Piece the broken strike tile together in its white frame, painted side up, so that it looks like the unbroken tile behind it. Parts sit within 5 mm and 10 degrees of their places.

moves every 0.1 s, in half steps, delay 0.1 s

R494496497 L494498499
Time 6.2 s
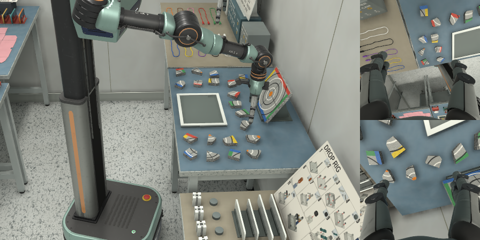C535 R581745613500600500521500598126t500425646i512574647m488574647e509654597 L552697737500600500479500402126t500575645i512426647m488426647e481642774

R494492497 L494492499
R494478497e500482500 L494478499e500484500
R494460497e502460500 L494460501e500464500
R492448497e500454500 L494450499e500456500
R490452497e498460500 L492454499e500460500
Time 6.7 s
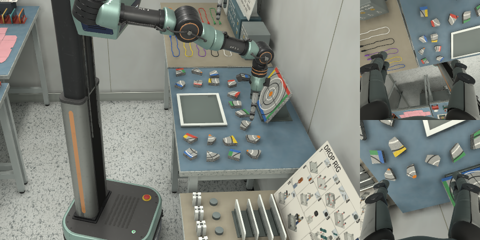C535 R581740613500600500521500598126t500425646i512574647m488574647e509649597 L552691737500600500479500402126t500575645i512426647m488426647e481639774

R492460497e496472501 L494462499e500464500
R494478497e494490501 L494478501e501482496
Re494504499
R494498499
hold
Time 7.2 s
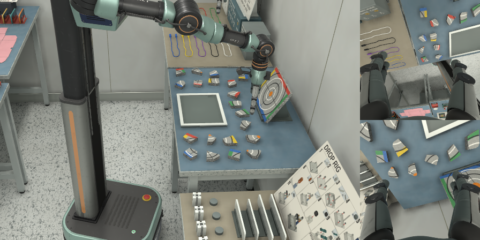C535 R580734613500600500521500598126t500425646i512574647m488574647e509643597 L552685737500600500479500402126t500575645i512426647m488426647e481631774

hold
hold
L492498497
L493500493498500500500
L494504485494500499500
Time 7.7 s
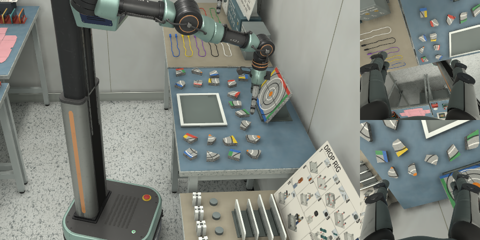C535 R580733613500600500521500598126t500425646i512574647m488574647e509643597 L552685737500600500479500402126t500575645i512426647m488426647e481631774

L493510477488502500500
L491516468484502500500
L490516460482500499500
L489518450478500499500
L488520442472498500500
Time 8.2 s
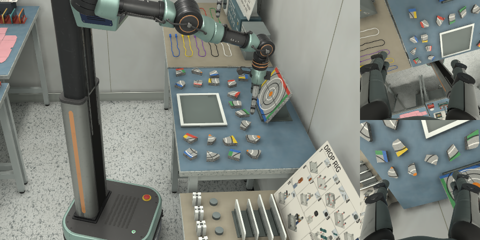C535 R580733613500600500521500598126t500425646i512574647m488574647e509643597 L551690727499599485478485403126t500575645i512426647m488426647e481632774

L487520435467498501500
L486518429465496501500
L485516425462492500500
L485512423459488502500
L486508419457484504500
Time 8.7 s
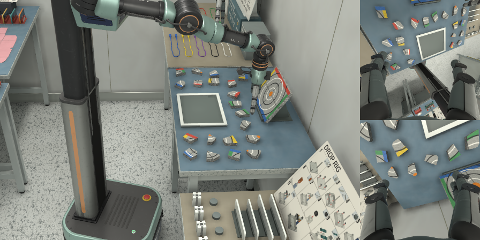C535 R580733613500600500521500598126t500425646i512574647m488574647e509643597 L548695708499589455484455412126t500575645i512426647m488426647e479634774

L488504417453480503500
L491498422453476505500
L496494429452470507500
L501492437452466509500
L508492447454460511500
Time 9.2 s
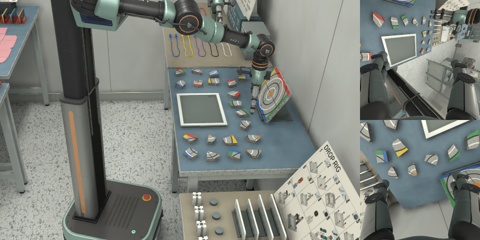C535 R580733613500600500521500598126t500425646i512574647m488574647e509643597 L547694688509564423507423437126t500575645i512426647m488426647e476639774

L514492460456454514500
L518496474459448518500
L524506491463444521500
L527514506466442521500
L529520521470438524500
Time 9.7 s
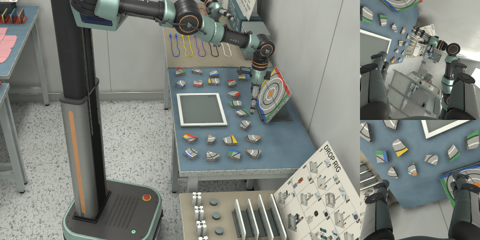C535 R580733613500600500521500598126t500425646i512574647m488574647e509643597 L553694682535540415538411474126t500575645i512426647m488426647e472642774

R494496497 L529524535472434524500
L530526543476434525500
L527526549480434525500
L523524552480434525500
L514526557482436526500
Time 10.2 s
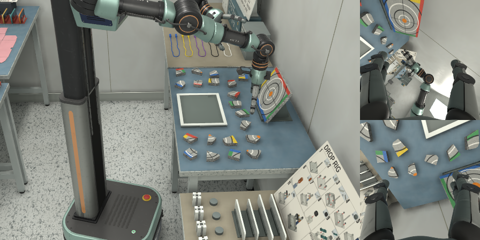C535 R580733613500600500521500598126t500425646i512574647m488574647e509643597 L563701693571536439559422522126t500575645i512426647m488426647e465648774

L504530555484438528500
L490538553487440530500
L477544549489446533500
L461548545490450537500
L450552539492452539500
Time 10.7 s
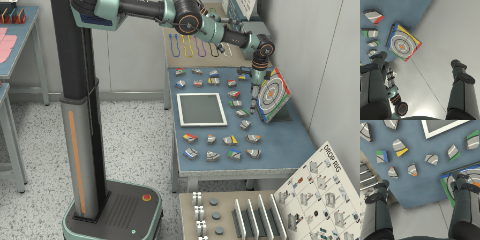C535 R580733613500600500521500598126t500425646i512574647m488574647e509643597 L562714709581554478554446565126t500575645i512426647m488426647e457656771

L439554529494456542500
L428554522494462544500
L419550512494466544500
L416544506495470544500
L415538499495476544500
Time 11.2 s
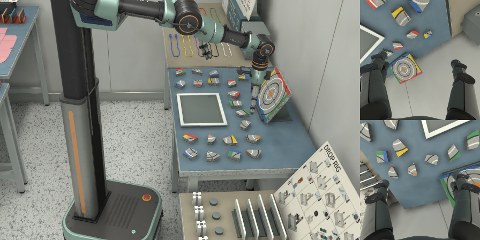C535 R580733613500600500521500598126t500425646i512574647m488574647e509643597 L545727715562578497546467582126t500575645i512426647m488426647e452661768

L414532495495480544500
L414526491496482542500
L419520488496486538500
L421514486499490536500
L425508485497492532500
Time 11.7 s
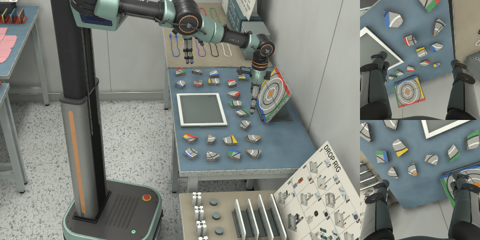C535 R580733613500600500521500598126t500425646i512574647m488574647e509643597 L523735714530595502541485590126t500575645i512426647m488426647e447666765

L433504486498494530500
L441502487498494526500
L449498488499496522500
L457496490499498518500
L467496491500500516500
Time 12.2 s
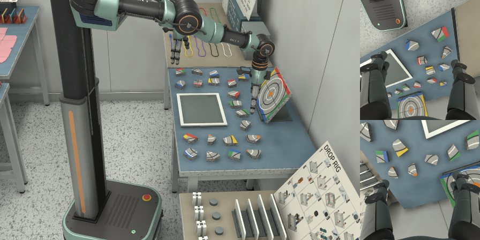C535 R580733613500600500521500598126t500425646i512574647m488574647e509643597 L507736711506600502538496592126t500575645i512426647m488426647e444670761

L475498492498500512500
L484498496
L490498499500498502500
hold
hold
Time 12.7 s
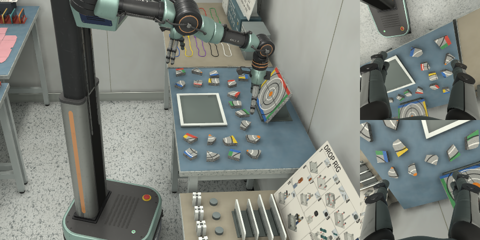C535 R580733613500600500521500598126t500425646i512574647m488574647e509643597 L503736710500600502538499593126t500575645i512426647m488426647e443670761

hold
hold
L498496498
L496496497
L496496497
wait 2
R496514475504508499500t500505500i500495500m500495500
R499528453506514499500t500512500i500488500m500488500e492540473
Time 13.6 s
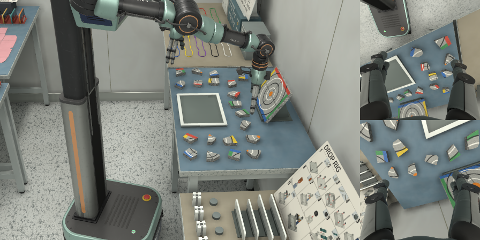C535 R580733613500600500521500598126t500425646i512574647m488574647e509643597 L503736710500600502538499593126t500575645i512426647m488426647e443670761

R496534445506516501500e474580472
R491530452506514499500t500510499i500490499m500490499e471590479
R488528458506512499500t500507500i500489500m500489500e479556481
R490526460506512499500t500506500i500489500m500489500e491526476 L496498499
R492526460504512499500t500506500i500488500m500488500
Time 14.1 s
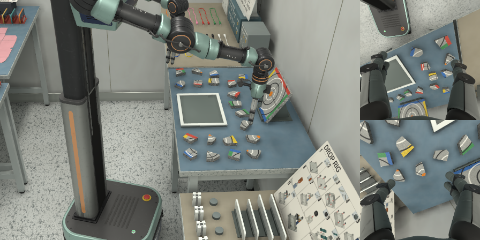C535 R580742601500600506534494594098t500441646i512556647m488556647e504659589 L503736709500600502538498593126t500575645i512426647m488426647e443670761

R488534448504514499500t500506500i500489500m500489500
R477546422506520499500t500507500i500495500m500495500
R467556398507524497500t500508500i500495500m500495500
R456558386505524497500t500509500
R446556385501522496500t500502500i500495500m500495500
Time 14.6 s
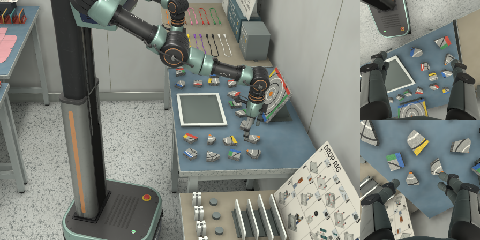C535 R575754582503599510548490587077t500451646i512545647m488545647e496672579 L503736710500600502538499593126t500575645i512426647m488426647e443670761

R438550384499520496500t500498500i500499500m500499500
R432544387497518495500t500502500
R426536388495516495500t500508499i500494499m500494499
R419528391494514497500t500501500i500501500m500501500
R411520392492512497500t500501500
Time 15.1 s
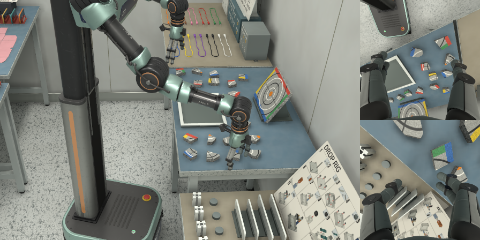C535 R560765556508599508561489579069t500455646i512542647m488542647e481685569 L503736710500600502538499593126t500575645i512426647m488426647e443670761

R408512399491508495500
R399504406488504496500
R392492411488500496500
R388478425486494498500
R382468438486488498500
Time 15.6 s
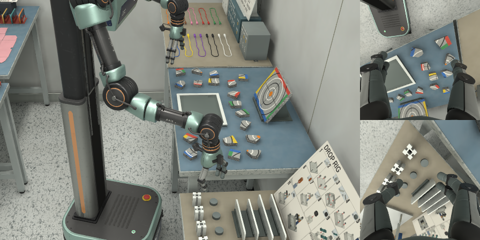C535 R532767529512599498565494576070t500455646i512543647m488543647e447696553 L503736709500600502538498593126t500575645i512426647m488426647e443670761

R379454458486480500500
R379446484490474502500
R379438512491466505500
R385436537495462505500
R392438561501460508500
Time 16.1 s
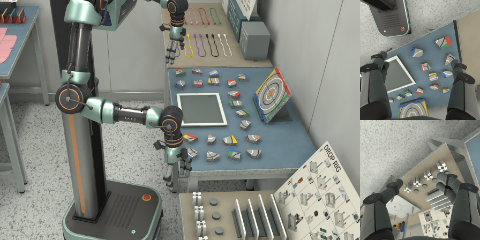C535 R504755523512599490549503587070t500455646i512543647m488543647e419690541 L503736709500600502538498593126t500575645i512426647m488426647e443670760

R398442576504460511500
R405446583508460513500
R411450584510462514500
R422456575510468514500
R439466560508476511500
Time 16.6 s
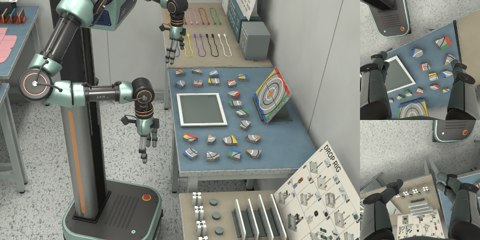C535 R479741543506600496515503599070t500456646i512543647m488543647e398671528 L503736709500600502538498593126t500575645i512426647m488426647e443670760

R460478540507484507500
R474488524505490505500
R488494510
hold
hold
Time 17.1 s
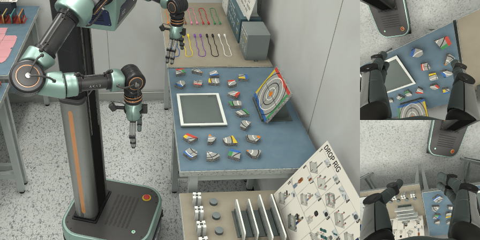C535 R468735553501600502502498600070t500456646i512543647m488543647e395664524 L503736709500600502538498593126t500575645i512426647m488426647e443670760

hold
B501495496
B502483486
B504468473
B506454462
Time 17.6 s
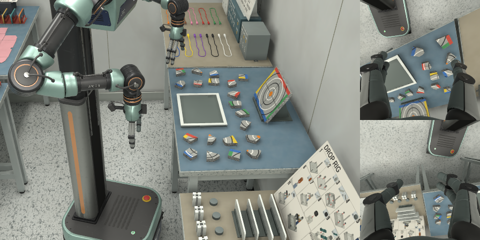C535 R466735549500600501504499600070t500456646i512543647m488543647e390664519 L504736705500600501540499592126t500575645i512426647m488426647e447670753

B507444454
B506440450
B506440450
B506445455
B505457464
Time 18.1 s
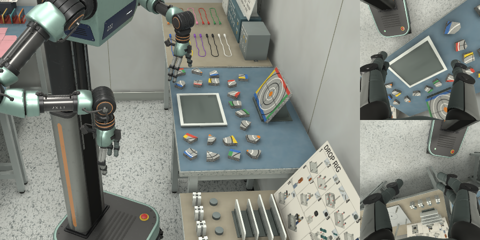C535 R448736516501600502519498598070t500456646i512543647m488543647e370664501 L509736664500600502553498584126t500575645i512426647m488426647e459671726

B503471474
B502485486
hold
hold
hold
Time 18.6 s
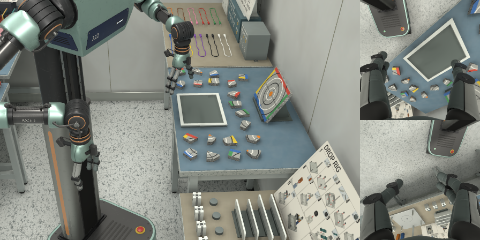C535 R436736501501600502527497596070t500456646i512543647m488543647e358664493 L508736644501600502560498580126t500575645i512426647m488426647e464670710

hold
hold
L519504511500482500500t500497500i500503500m500503500
L545514535500460500500t500489500i500511500m500511500
L573528566500436500500t500488500i500512500m500512500
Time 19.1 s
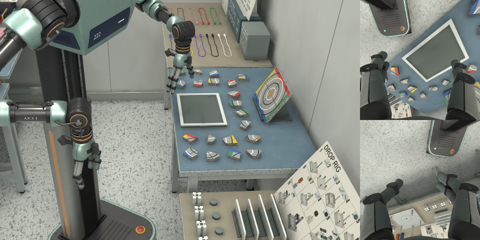C535 R436736502501600502527498596070t500456646i512543647m488543647e358664493 L510736646501600501556498583126t500574646i512427647m488427647e466668711

L587534582498420500500t500490500i500511500m500511500
L591536592498412500500t500492500i500511500m500511500
L585534596498408500500t500494500i500511500m500511500
L572534598498406500500t500494500i500511500m500511500
L564534603500408498500t500494500i500511500m500511500
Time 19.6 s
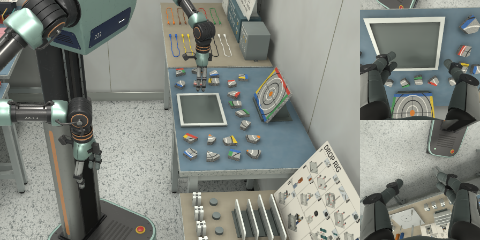C535 R437735502501600502527498596070t500456646i512543647m488543647e358664493 L532745666499600501490499599097t500559646i512445647m488445647e487646718

L554536609500408498500t500493500i500511500m500511500
L548538612500408498500t500492500i500511500m500511500
L539538619500406498500t500492500i500504500m500504500
L530538622500406498500t500491500i500505500m500505500
L520536626500406498500t500491500i500504500m500504500
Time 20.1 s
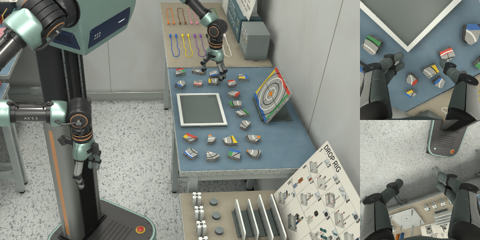C535 R436735502501600502527498596070t500456646i512543647m488543647e358664493 L547755697499600499414500552071t500548646i512460647m488460647e487650717

L513536627501408496500t500491500
L505530618503418496500t500495499i500507499m500507499
L497524601502430498500t500499500i500501500m500501500
L495518572502450500500t500499500
L495514546502468500500t500499500m500498500
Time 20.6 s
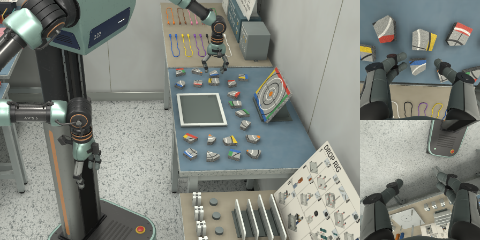C535 R436735502501600502527498596070t500456646i512543647m488543647e358664493 L550763725501600499401501486056t500539646i512466646m488466646e486658713

L497506520502486498500i500499500
hold
hold
hold
L498498500
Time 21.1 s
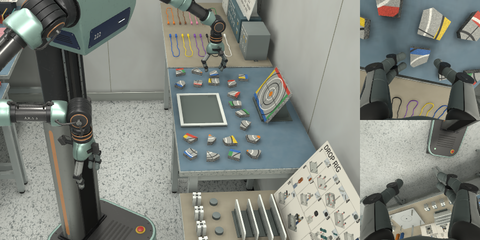C535 R436735502501600502527498596070t500456646i512543647m488543647e358664493 L550765731502600500404502472057t500538646i512464647m488464647e487661711

hold
hold
L500498502
hold
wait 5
L500516502
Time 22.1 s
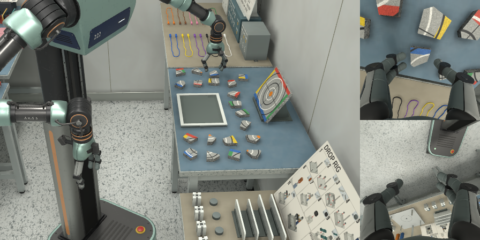C535 R436735502501600502527498596070t500456646i512543647m488543647e358664493 L550765731502600500404502472057t500538646i512464647m488464647e487661711

L502530502
L500530500
L500520500
L500510500
L498502500500500500500
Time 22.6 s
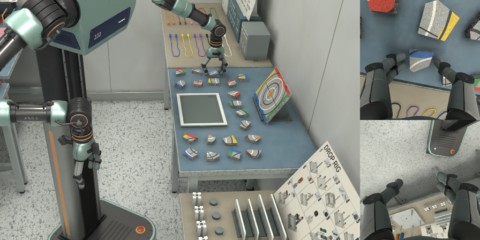C535 R437735502501600502527498596070t500456646i512543647m488543647e358664493 L551771731501600500404502472057t500538646i512464647m488464647e489667706

L498498500
hold
Lt500496500i500504500m500504500
Lt500488500i500512500m500512500
Lt500488500i500512500m500512500
Lt500498500i500502500m500501500
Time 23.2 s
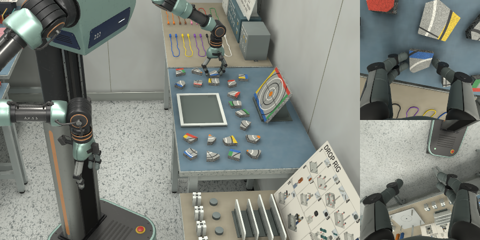C535 R436735502501600502527498596070t500456646i512543647m488543647e358664493 L551772731501600500404501472041t500530646i512472647m488472647e489668705

Lt500495499i500503499m500503499
Lt500491497i500506498m500506498
Lt500488497i500509498m500509498
hold
Li500510498m500509498
Lt500489497
hold
L498494500
L498476500
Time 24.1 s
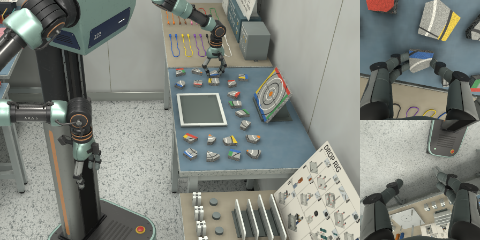C535 R436735502501600502527498596070t500456646i512543647m488543647e358664493 L551771731501600500404501472039t500528645i512472647m488472646e489668706

L498456498500502500500
L491450478500512500500
L481456449500526500500
L468472414500544500500
L460488391500558500500
